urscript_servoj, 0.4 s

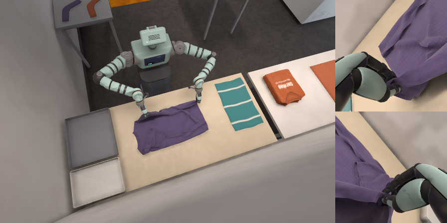R joints 112 77 -97 117 81 -65 90, 560 -206 188, 10 1 -100, 99 8 10, 0, tips 13 37 103, 19 47 106, 3 44 104. L joints 55 76 -45 117 74 -80 81, 534 275 87, 0 0 -100, -100 1 0, 0, tips 13 -35 103, 17 -48 105, 5 -47 105. Torso joints 191. Base. Camera 1010 -199 1430, -32 13 -94, 30 95 3
servoj([1.9472, 1.3526, -1.6874, 2.0447, 1.4084, -1.1331, 1.5717]) # right
rq_move(255) # right
set_thumb([0.013, 0.037, 0.103]) # right
set_index([0.019, 0.047, 0.106]) # right
set_middle([0.003, 0.044, 0.104]) # right
servoj([0.9592, 1.3216, -0.7889, 2.0503, 1.2957, -1.4003, 1.4151]) # left
rq_move(255) # left
set_thumb([0.013, -0.035, 0.103]) # left
set_index([0.017, -0.048, 0.105]) # left
set_middle([0.005, -0.047, 0.105]) # left
set_torso([0.191])
set_base([0.000, 0.000, 0.0000])

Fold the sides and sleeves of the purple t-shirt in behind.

servoj([1.9521, 1.3842, -1.6863, 2.1084, 1.4046, -1.1570, 1.6077]) # right
set_thumb([0.018, 0.067, 0.085]) # right
set_index([0.016, 0.024, 0.093]) # right
set_middle([0.004, 0.034, 0.099]) # right
servoj([0.9359, 1.3571, -0.7822, 2.1079, 1.2955, -1.4013, 1.4478]) # left
set_thumb([0.018, -0.065, 0.086]) # left
set_index([0.016, -0.024, 0.093]) # left
set_middle([0.004, -0.037, 0.100]) # left
set_base([0.015, 0.000, 0.0014])
